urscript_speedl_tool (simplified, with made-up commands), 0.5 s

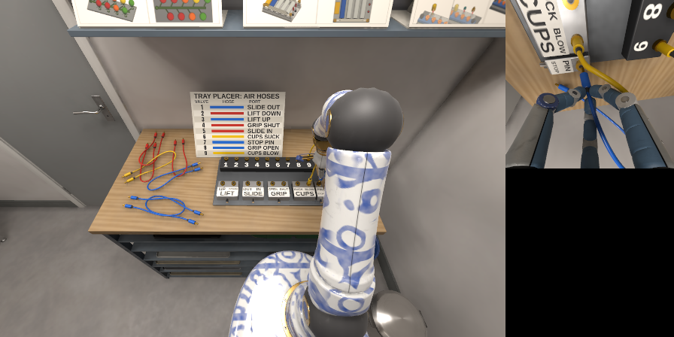R 291 623 502, 31 95 9, 53 -25 81, 7, tips 0 -15 148, 12 1 147, -7 5 146. Base. Head 0 50. Camera 733, 0 77 64, 100 0 0

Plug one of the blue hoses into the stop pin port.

speedl(in_tool([0.000, 0.000, 0.000, 0.00, 0.00, 0.00]), a=5)
rq_move(255)
set_thumb([0.000, 0.000, 0.000])
set_index([0.000, 0.000, 0.000])
set_middle([0.000, 0.000, 0.000])
set_base([0.000, 0.000, 0.000])
set_head([0.00, 0.00])
